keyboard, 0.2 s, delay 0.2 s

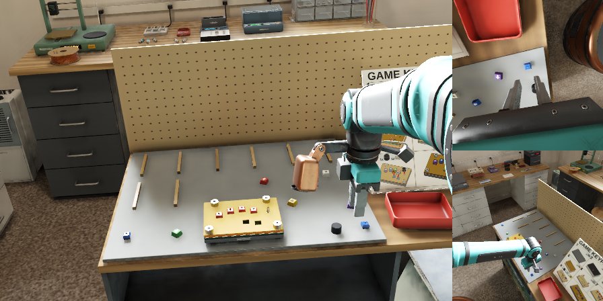R 240 608 817, -1 100 0, 4 0 -100, 27. Base. Camera 1412, -3 49 87, 100 6 0

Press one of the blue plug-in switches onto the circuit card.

> d3 f11 s1
